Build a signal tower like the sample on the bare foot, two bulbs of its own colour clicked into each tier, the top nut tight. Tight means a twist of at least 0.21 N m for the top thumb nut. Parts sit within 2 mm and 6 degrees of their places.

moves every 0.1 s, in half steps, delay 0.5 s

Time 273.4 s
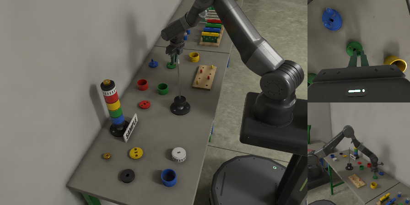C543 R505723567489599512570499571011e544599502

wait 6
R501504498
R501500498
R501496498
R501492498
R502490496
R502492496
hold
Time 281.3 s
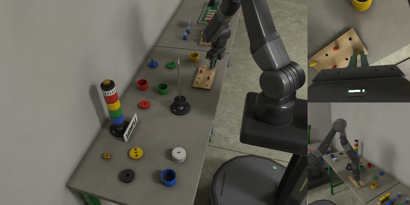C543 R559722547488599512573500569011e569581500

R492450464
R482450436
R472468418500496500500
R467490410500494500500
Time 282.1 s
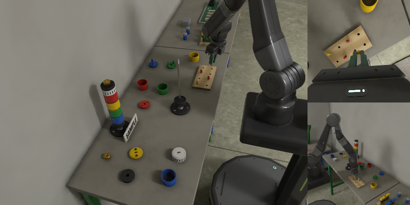C543 R555708535488598513572500569011e573570484

R473498406499480502500
R473500406497480501500
R476500405498480499500
R476498405500478500500
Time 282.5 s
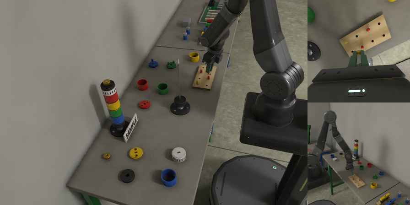C543 R547708515487598512565499576011e569566472

R479496404499478502500
R479496402497478501500
R480494400497476501500
R478494401500474500500
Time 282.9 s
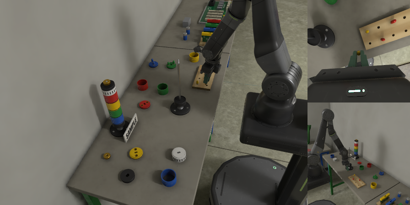C543 R541708491486599509551499586011e567564460

R477498403500476500500
R474502404497478501500
R466502409497480501500
R455502413497482501500
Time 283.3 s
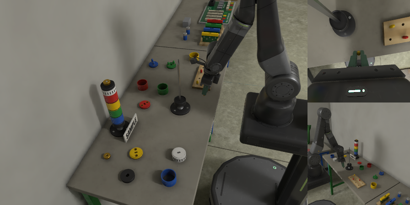C543 R537707473484598507537500593011e567562448

R442502418498484499500
R433500423498484499500
R428502430500484500500
R427502438499486502500
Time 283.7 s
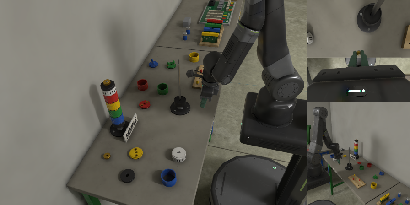C543 R531707452483598504521499598011e567562436

R423502442497488501500
R416498446498488499500
R411498455500488500500
R409500465499488502500
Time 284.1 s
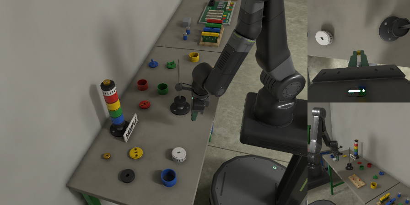C543 R516707435483599502509499600011e562564427

R408500475499486502500
R407498484500486500500
R408498486500490500500
R408498486499492502500
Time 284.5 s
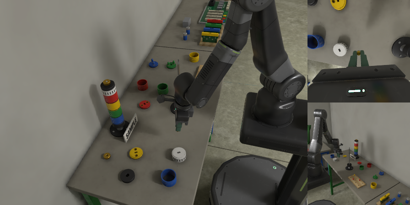C543 R498707423483599500500500600011e554569422

R409506489499494502500
R414514491
R438522493
R464526493
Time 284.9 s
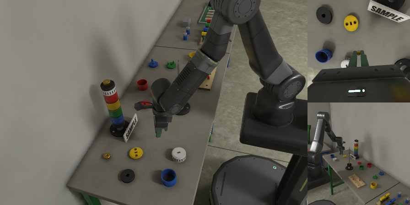C543 R474707418484599498489500599011e543576420

R486528496
R498528499
R502522501
R502518501
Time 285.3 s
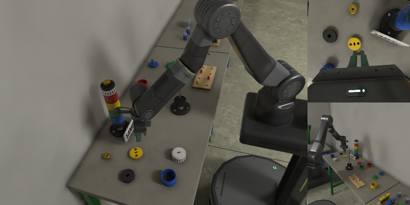C543 R459711416484599498487500599011e532585419

R504514502
R504508502
R504502502
hold
